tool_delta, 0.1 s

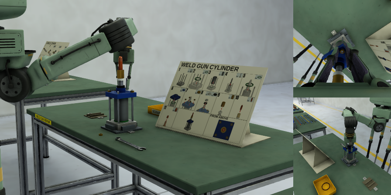R -96 237 1711, -2 99 -15, 100 2 2, 19. Base. Camera 408, 0 17 99, 100 0 0

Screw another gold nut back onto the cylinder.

R502491484500501500505 B500500500
